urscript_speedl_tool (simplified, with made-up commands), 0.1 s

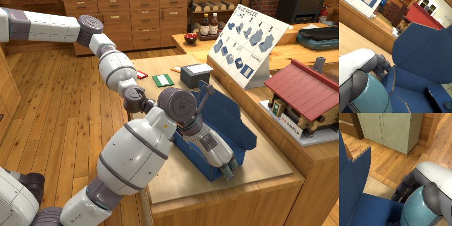R 154 543 529, 28 85 44, 51 25 -82, 43, tips 21 26 153, 30 90 154, 6 90 154. L 68 569 704, 50 37 -78, -84 1 -54, 119, tips 22 19 148, 30 -140 147, 6 -134 154. Base. Camera 1388, 0 57 82, 100 1 0

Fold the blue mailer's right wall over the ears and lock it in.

right: speedl(in_tool([-0.010, -0.005, 0.020, -0.20, 0.01, -0.12]), a=5)
right: rq_move(165)
right: set_thumb([0.000, 0.000, 0.000])
right: set_index([0.000, 0.000, 0.000])
right: set_middle([0.000, 0.000, 0.000])
left: speedl(in_tool([0.000, 0.000, 0.000, 0.00, 0.00, 0.00]), a=5)
left: rq_move(0)
left: set_thumb([0.001, -0.014, 0.003])
left: set_index([0.000, 0.000, 0.000])
left: set_middle([0.000, 0.000, 0.000])
set_base([0.000, 0.000, 0.00])
